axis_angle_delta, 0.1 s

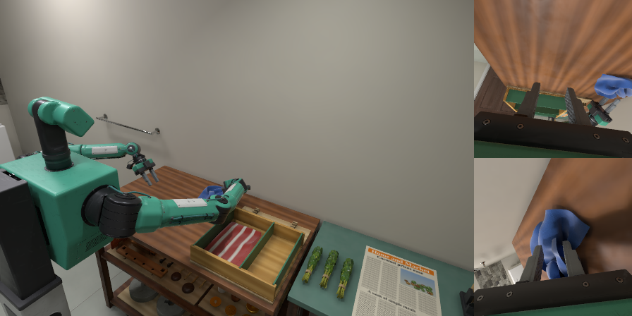R 861 -130 41, 38 71 -59, -28 -52 -81, 31. L 565 141 158, 0 -65 -76, 100 0 0, 40. Base. Camera -354 -872 912, 80 44 -41, 50 -86 5

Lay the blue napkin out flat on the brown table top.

right position: -0.1 -0.2 -0.2; rotation: -0.28 0.94 0.20 0.1; gripper: 2.5
base: 0.0 0.0 0.0
